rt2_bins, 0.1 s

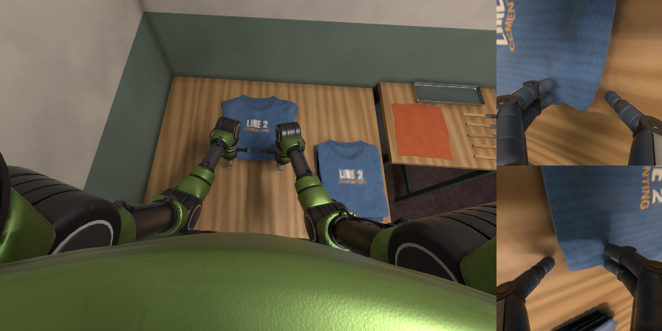R 496 -109 40, 37 -1 -93, 93 1 37, 65, tips 0 -42 145, 12 41 146, -12 41 147. L 499 106 39, 36 -1 -93, -93 5 -36, 67, tips 0 44 146, 12 -40 147, -12 -40 147. Base. Camera 88 4 980, 35 3 -94, 7 -100 0

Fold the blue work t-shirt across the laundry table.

0 128 128 130 128 126 129 122 128 128 128 128 128 128 128 128 128 128 128 131 129 127 127 122 128 128 128 128 128 128 128 128 128 128 128 128
